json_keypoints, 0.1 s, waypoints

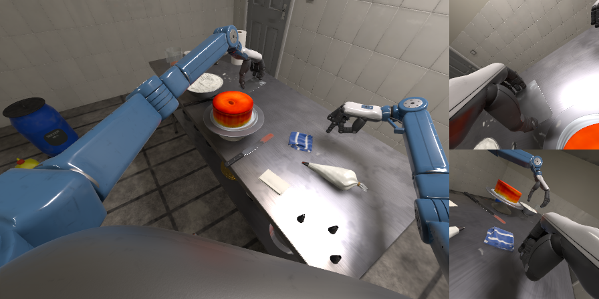R 879 -327 77, 4 41 -91, 35 85 40, 0, tips 30 62 114, 24 68 177, 9 62 105, -14 57 94, -32 55 85. L 1053 90 191, 11 -9 -99, -76 64 -14, 97, tips 21 -7 177, 30 -123 178, 6 -127 178, -18 -120 173, -39 -123 155. Camera 138 17 656, 64 16 -75, 23 -97 0
{"right": {"points": [874.1, -376.9, 185.8, 875.7, -335.8, 72.6, 882.8, -318.9, 80.6], "thumb": [30.2, 62.2, 114.1], "index": [24.3, 68.2, 176.9], "middle": [8.6, 62.1, 105.5], "ring": [-14.0, 57.2, 94.1], "little": [-31.7, 55.5, 84.9]}, "left": {"points": [1039.8, 101.2, 309.8, 1008.1, 127.3, 182.8, 1096.9, 52.9, 199.2], "thumb": [21.2, -7.0, 176.6], "index": [30.0, -123.2, 178.0], "middle": [5.8, -127.5, 177.9], "ring": [-17.6, -119.8, 172.8], "little": [-39.0, -122.7, 155.4]}}

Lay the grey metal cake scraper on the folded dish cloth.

{"right": {"points": [874.0, -378.0, 185.2, 875.4, -335.4, 72.6, 882.4, -318.6, 80.8], "thumb": [30.2, 62.3, 113.8], "index": [24.0, 68.2, 176.9], "middle": [8.6, 61.8, 105.5], "ring": [-14.1, 56.8, 94.0]}, "left": {"points": [1020.6, 41.5, 300.7, 991.4, 61.5, 175.1, 1074.9, 3.1, 188.4], "thumb": [22.1, -27.8, 176.0], "index": [29.0, -113.7, 177.8], "middle": [5.8, -119.4, 177.4], "ring": [-17.6, -120.2, 172.8], "little": [-38.9, -122.7, 155.4]}}
